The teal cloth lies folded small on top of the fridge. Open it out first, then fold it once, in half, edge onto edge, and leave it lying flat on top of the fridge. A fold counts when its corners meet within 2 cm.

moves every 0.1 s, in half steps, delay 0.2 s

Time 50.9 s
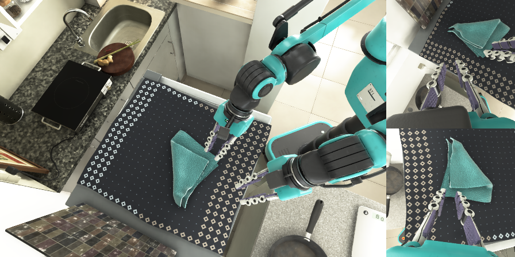C569 R501671298465587465429500571026e614591372 L522658265447584486474500597026e655579306

hold
hold
L505496503
hold
R505496503 L505496503
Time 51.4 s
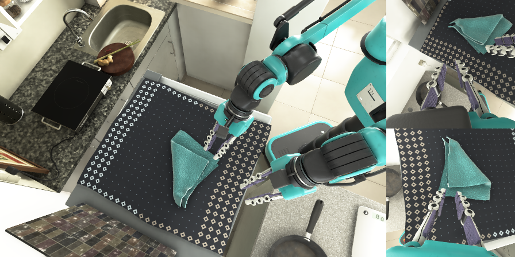C569 R501671298464587465430500572026e614591372 L522658265449585486474500597026e655579306

L504496505
hold
hold
R503494502 L503496502
hold
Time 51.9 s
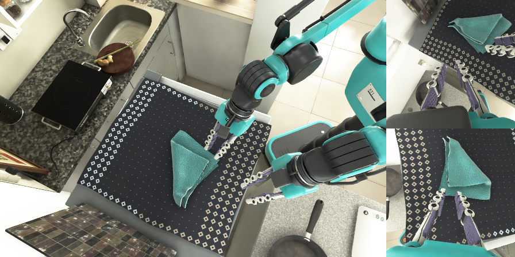C569 R501671298464587465430500572026e614590372 L523658266449585486474500597026e655578306

hold
R500506500500494500500
R497514498500490500500
R495522497500484500500
R493522496500484500500
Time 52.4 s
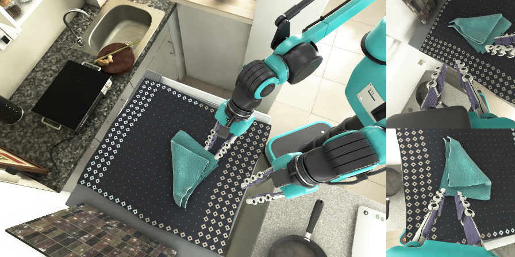C569 R501672298465587465429500570026e614590372 L523658266449585486474500597026e655578306

R493522493500488500500
R494518491
R497516493
R500512496
R501508498
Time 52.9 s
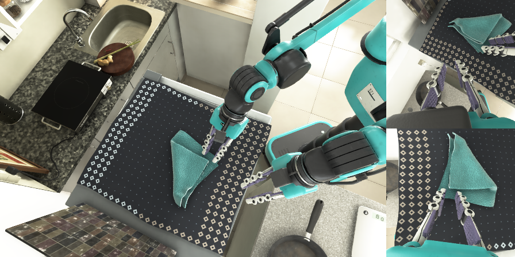C569 R499677296468587462423500564026e610595371 L523658266449585486474500597026e655578306

hold
hold
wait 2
R502500501500500500492
hold
hold
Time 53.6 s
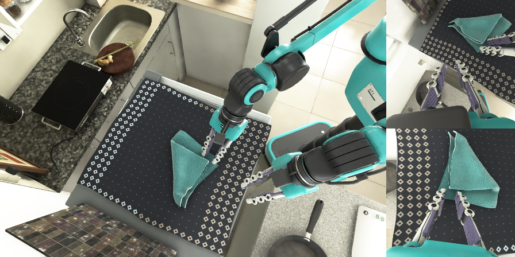C569 R499678296468587462423500564026e610595371 L523658266449585486474500597026e655579306

hold
hold
hold
R500500500500500500491
R500500500500500500491
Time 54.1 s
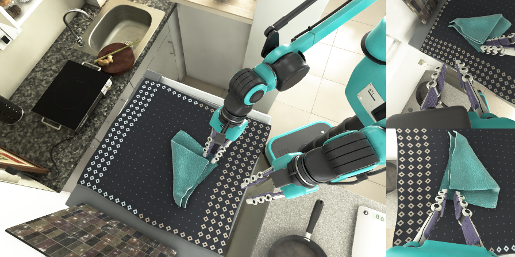C569 R499678296468587462423500564018e610595371 L523658266449585486474500597026e655579306

R502500501500500500495
hold
hold
hold
hold
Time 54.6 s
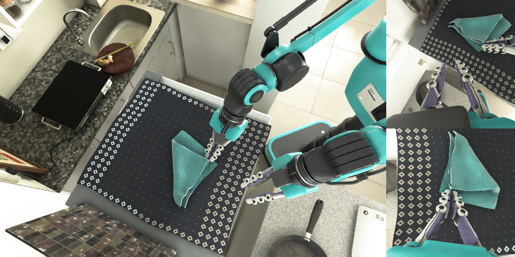C569 R499678296468587462423500564003e610595371 L523658266449585486474500597026e655579306

hold
R501500503500500500490
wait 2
R489478507496500502500 L489500526500492500503
R478456512491498504500 L475504551501486498500
R471438517486498503500 L464508572501482498500
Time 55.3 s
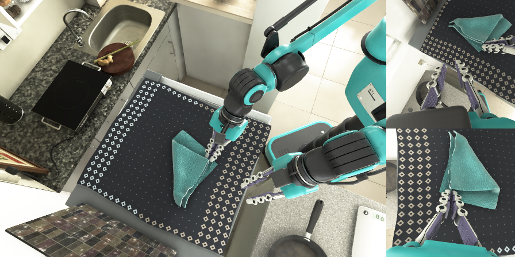C569 R499678296468587461423500564003e610595371 L523658266449585486474500597026e655579306

R468432520483498504500 L463508578499482497500
R469432523483498504500 L463510578499482497500
R468432520482498506500 L463510574501482498500
R467438522482500503500 L461518563501480498500
R465446523481502500500 L457524551500478500500
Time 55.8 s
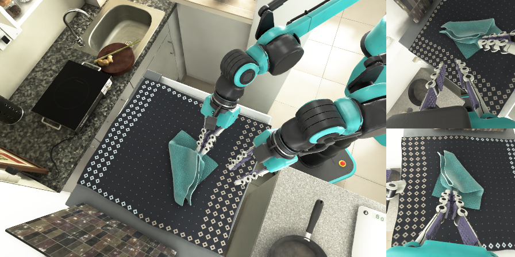C569 R493667299467582453422504563003e609594374 L516660280452586480462500593029e650581310

R460456527479504499500 L453532541500478500500
R458460530479506499500 L450536535501478498500
R455462533479506499500 L449538532501478498500
R461464532482506498500 L453536530501478498500
R473474524487504499500 L470524521500484500500
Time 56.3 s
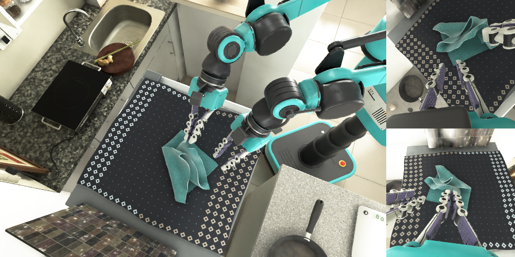C569 R483656305465574442424514563003e606595380 L504668291458586473447500585029e637591315

R488484511 L485512512
hold
hold
L505496496
R504496498
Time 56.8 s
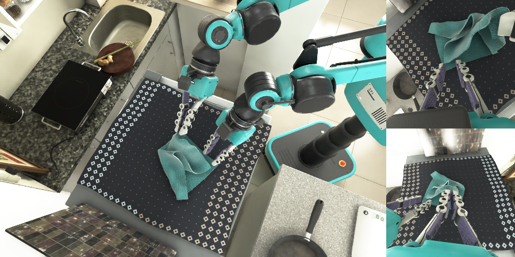C569 R479653308465571439425518564003e604596382 L500671294460586470441501581029e632596317

hold
hold
R502498497 L502496497
L500496496
hold
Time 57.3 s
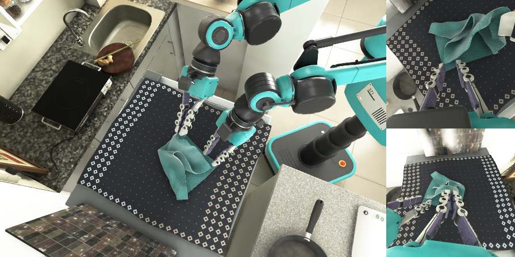C569 R479653308465571439425518564003e604597381 L500672293460586470441500581029e632596317

R502496497
hold
R503496499
hold
R502496501498504499500
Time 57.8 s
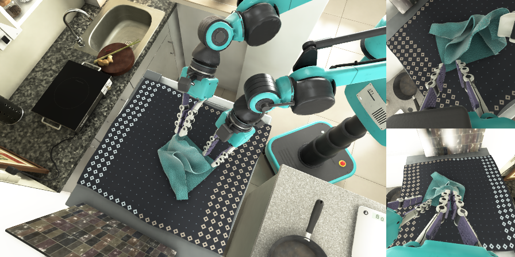C569 R479654307465571439425518564003e604597381 L500672293460586470441500581029e631597317

R487494509496516502500
R472492515496530507500
R460490522494540510500
R456488525493546512500
R456488525493546512500
R455488524493548512500
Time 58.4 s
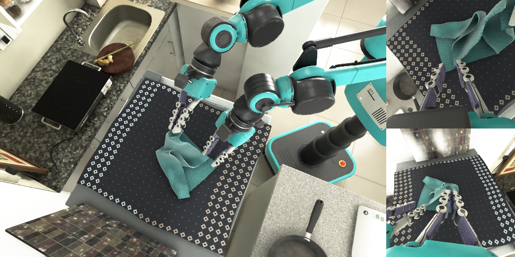C569 R473653311451567445438518577003e606595381 L500672293460586470441500581029e631597317

R455488524493548512500
R457488523493544512500
R471488517494532510500
hold
hold
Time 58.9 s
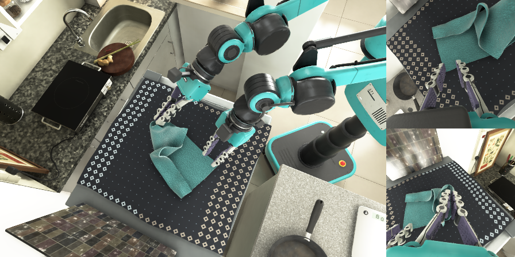C569 R464651316431560460463518591003e607594380 L500672293460586470441500581029e631597317

hold
hold
hold
L499506494500494500500
L494516491500488500500
L489524488500484500500
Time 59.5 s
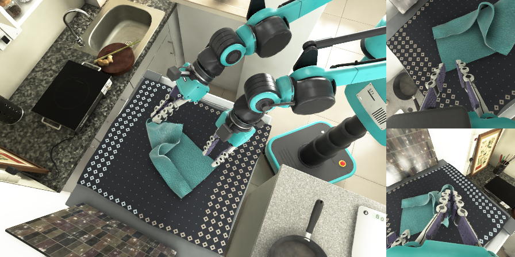C569 R463651316429559462465518592003e607594379 L500672293460586470441500581029e631597317

L487526487500482500500
L492522490
L499520494
L501514498
L503510499
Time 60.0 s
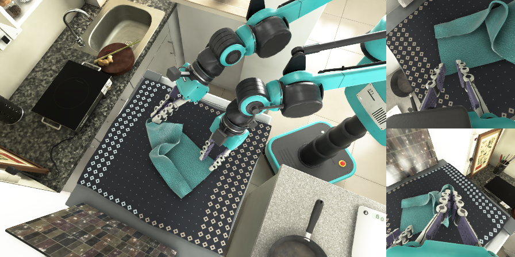C569 R463651316429559462465518592003e607594379 L497677291463587466433501574029e627602317

L503506499
R503498499
hold
hold
hold
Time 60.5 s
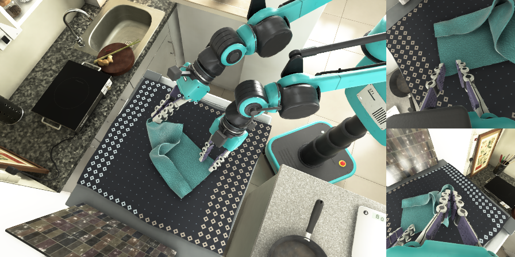C569 R463651316429559461465518592003e607594379 L497678291463586466433501574029e626603317

hold
L503504499
L503502499
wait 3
L503502499503500499490
hold
hold
L503500499500500500500
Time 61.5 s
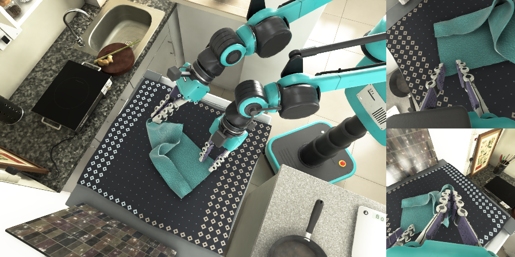C569 R463651316429559461465518592003e607594379 L497678291463586466433500574029e626603317

hold
hold
L503500499500500500490
L503500499500500500490
L503500499500500500495
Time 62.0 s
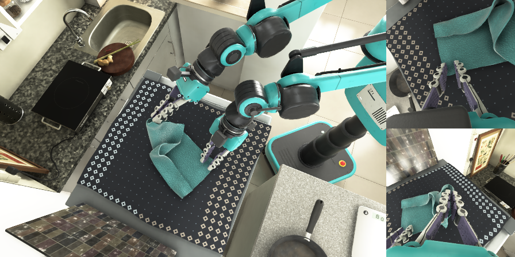C569 R463651316429559461465518592003e607594379 L497678291463586466433500574010e626603317

L504500498500500500495
hold
L504500498
hold
L502502497500500500490
hold
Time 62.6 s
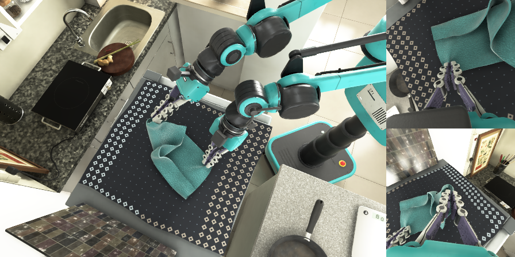C569 R463651316429559461465518592003e607594379 L497679291463586466433500574003e626603317

hold
hold
hold
R502486501480520490500 L501470484497506505500
R502474504459538479500 L499438471493512512500
R504466505443552471500 L499410460488516516500
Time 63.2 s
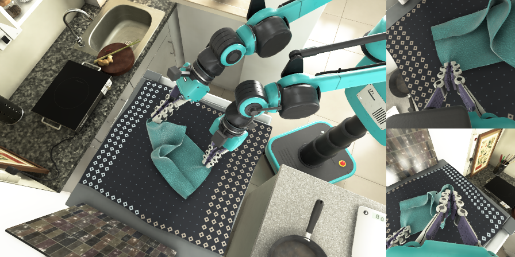C569 R463651316429559462466519592003e607594379 L497679291463586466433500574003e627602317

R508462505437556468500 L501398461487518518500
R507460507437558468500 L501398461486518519500
R505460508436558467500 L497400460486520519500
R499460506435558469500 L489404458486520519500
R495458504431556471500 L484408457488520519500
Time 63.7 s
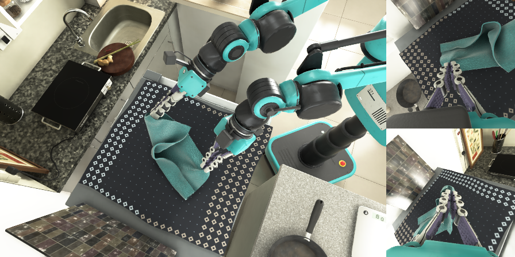C569 R463645318427559465507558581003e609592380 L496661283450579464442500581003e635593314

R493456503430554473500 L480410457490520520500
R492454505429554474500 L480410457490520520500
R492452505429554474500 L479410458490520520500
R492452505428554476500 L477412457490520520500
R491456504428554476500 L473422460491518518500
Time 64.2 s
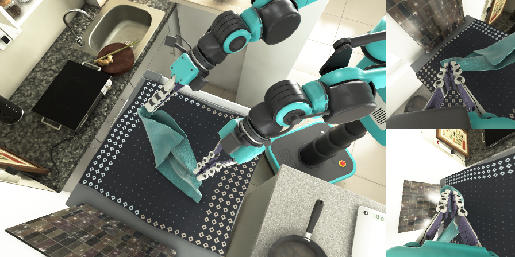C569 R462637319425557465546582535003e610591380 L492643274435569467454500589003e640588311

R486464503428552476500 L472434459491516518500
R483474501426550475500 L467454463491512518500
R477486500425548477500 L464472463492506521500
R475494499422546477500 L462488467492502521500
R473500497421544479500 L461496468493502519500
